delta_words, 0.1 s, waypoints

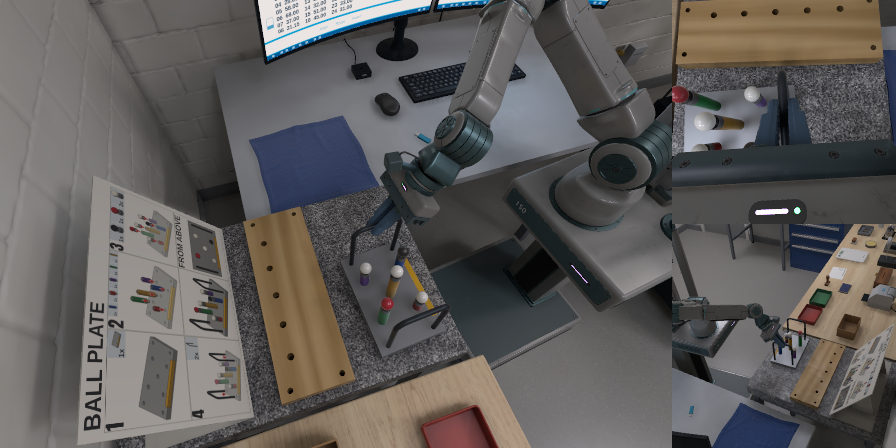R 68 589 363, -56 80 -22, -36 1 93, 9. Camera 1643, -1 85 53, 100 2 0

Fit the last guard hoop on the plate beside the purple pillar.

R down 3 tipaway 0 close 9
